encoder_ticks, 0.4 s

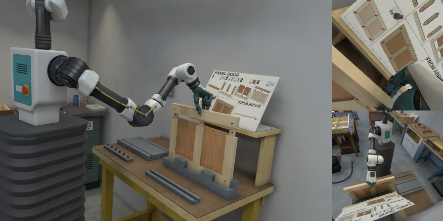R joints 48 27 85 5 -98 -2, 562 -477 358, -7 -25 -97, 97 -26 -1, 14, tips 15 26 125, 24 55 126, 7 55 126, -10 43 56, -22 42 51. Torso joints 460. Base. Camera -659 -1119 607, 80 57 -19, 59 -80 8
2594,2350,3020,2104,929,2022,14,15,26,125,24,55,126,7,55,126,-10,43,56,-22,42,51,460,0,0,2048

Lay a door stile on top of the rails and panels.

2599,2351,3010,2109,932,2031,1,17,45,120,22,45,122,5,46,121,-11,42,56,-21,42,51,460,0,0,2048
